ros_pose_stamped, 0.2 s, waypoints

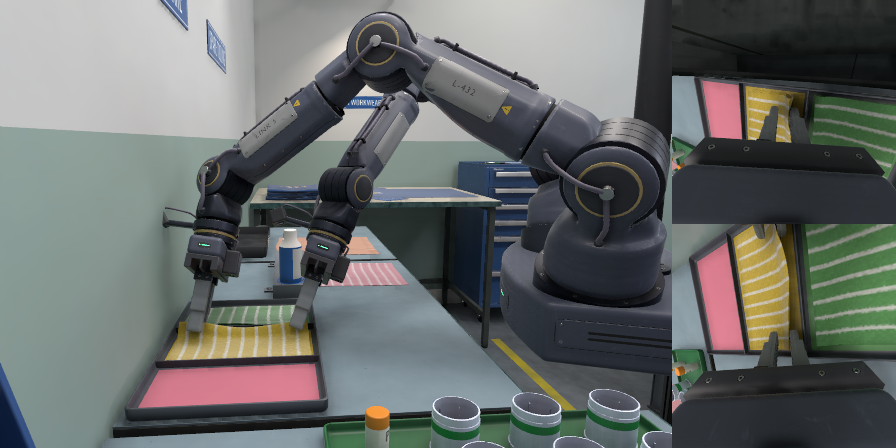R 472 227 27, 19 49 -85, 32 -85 -42, 16. L 607 284 27, -1 44 -90, 32 -85 -42, 16. Base. Camera 213 890 291, 29 -94 -16, -96 -29 0
right_pose: {position: {x: 0.4716, y: 0.2270, z: 0.0273}, orientation: {x: -0.953, y: -0.134, z: -0.132, w: 0.238}}
right_gripper: {position: 0.0164}
left_pose: {position: {x: 0.6072, y: 0.2837, z: 0.0274}, orientation: {x: -0.960, y: -0.161, z: -0.033, w: 0.226}}
left_gripper: {position: 0.0163}
base: {forward: 0.0000, left: 0.0000, turn_left: 0.000}

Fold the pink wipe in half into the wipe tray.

right_pose: {position: {x: 0.4721, y: 0.2259, z: 0.0295}, orientation: {x: -0.953, y: -0.134, z: -0.132, w: 0.238}}
left_pose: {position: {x: 0.6077, y: 0.2825, z: 0.0293}, orientation: {x: -0.960, y: -0.161, z: -0.033, w: 0.226}}
base: {forward: -0.0001, left: 0.0000, turn_left: 0.000}
